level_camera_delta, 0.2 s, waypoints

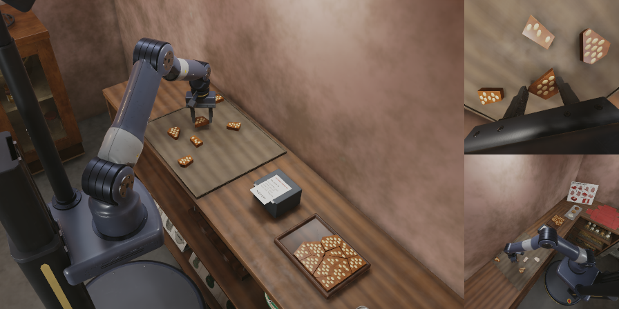R -119 1074 1314, 0 100 0, -100 0 0, 55. Base. Camera 1130, 0 69 72, 100 0 0

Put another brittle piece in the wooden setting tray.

R521453476499489501495 B500500500
